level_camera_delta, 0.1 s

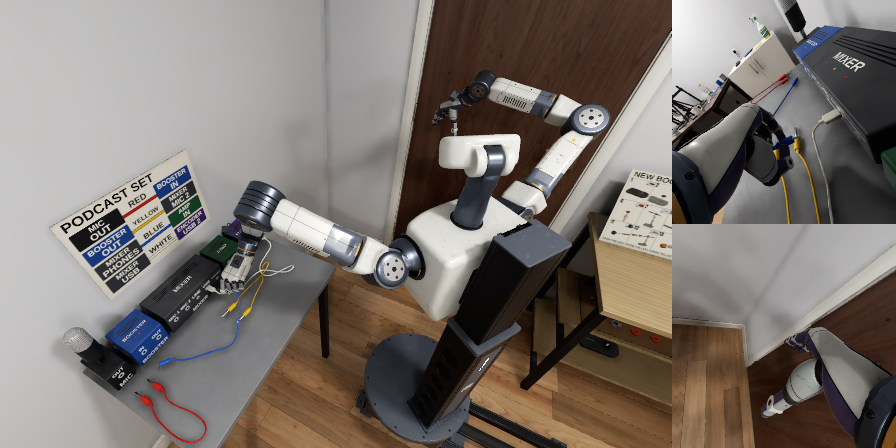R 427 557 1164, 0 100 0, -45 0 89, 96, tips 15 -12 123, 21 106 124, 4 106 125, -13 107 122, -28 104 102. L -344 875 624, -11 98 -18, 39 21 90, 0, tips 18 -36 105, 19 -56 107, 6 -45 63, -11 -43 56, -22 -41 51. Base. Camera 939, 0 68 74, 100 0 0

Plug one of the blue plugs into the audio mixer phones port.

L494518523498499501500t502486491i503516490m500501500r500500500l501501501 B500500500
